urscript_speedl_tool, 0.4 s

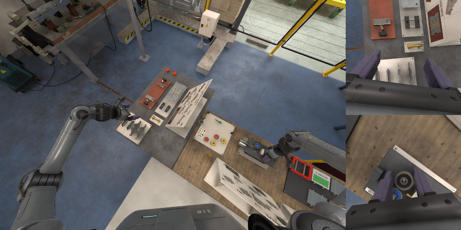R 659 851 7, 8 94 -34, -97 0 -24, 44. L -256 681 290, 38 84 40, 69 3 -72, 94. Camera 930, 0 93 36, 100 0 0

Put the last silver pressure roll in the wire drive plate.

speedl(in_tool([0.009, 0.006, -0.055, 0.00, 0.00, 0.00]), a=5) # right
rq_move(114) # right
speedl(in_tool([0.000, 0.000, 0.000, 0.00, 0.00, 0.00]), a=5) # left
rq_move(0) # left
